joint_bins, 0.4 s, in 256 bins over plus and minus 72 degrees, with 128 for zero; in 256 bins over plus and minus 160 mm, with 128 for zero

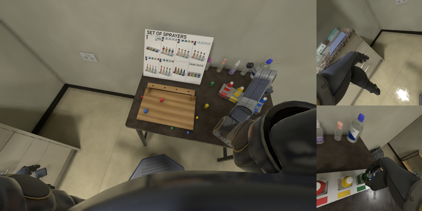R joints 47 32 5 64 -23 -66 36, 390 -658 102, 1 1 -100, 9 -100 -1, 15, tips 15 34 123, 24 64 125, 6 63 124, -10 40 60, -21 40 54. L joints 49 -22 32 130 32 -79 -32, 180 430 165, 0 0 -100, -77 -64 0, 96, tips 15 12 123, 21 -106 124, 4 -106 125, -13 -107 122, -28 -104 102. Torso joints 651. Base. Camera 95 -15 743, 46 -10 -88, -21 -98 0

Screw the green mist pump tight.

117 155 135 85 96 98 211 1 128 128 128 128 128 128 128 128 128 128 129 127 128 129 127 128 128 128 128 128 128 128 255 128 128 128 128 128 128 128 128 128 128 128 128 128 128 128 128 128 128 128
